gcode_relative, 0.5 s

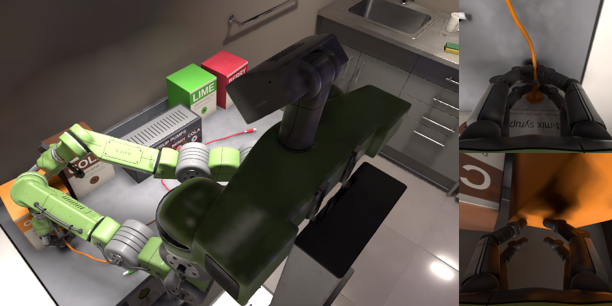R 685 296 217, 63 37 -68, -50 86 0, 25, tips 18 -21 147, 18 20 146, -18 22 147, -18 -22 147. L 541 354 58, -1 0 -100, 8 100 0, 2, tips 19 8 147, 18 -10 147, -18 -13 145, -18 13 146. Base. Camera -164 403 1025, 44 -52 -73, -73 -68 4

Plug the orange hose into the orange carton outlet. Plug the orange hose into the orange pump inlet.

T1 G91 G1 X-1.0 Y-7.1 Z28.6 A0.7 B-1.1 C-0.6 S35.5
T1 M100 (thumb) -0.2 -3.1 0.0
T1 M100 (index) 0.0 3.4 -0.3
T1 M100 (middle) 0.0 1.7 0.3
T1 M100 (ring) 0.0 -2.3 0.1
T2 G91 G1 X-6.7 Y1.5 Z-2.2 A0.0 B0.4 C0.2 S27.3
T2 M100 (thumb) -0.7 44.7 18.1
T2 M100 (index) 0.0 -53.1 26.8
T2 M100 (middle) 0.0 -45.6 23.3
T2 M100 (ring) 0.0 47.2 23.9
M100 (base) 0.2 -0.1 -0.1
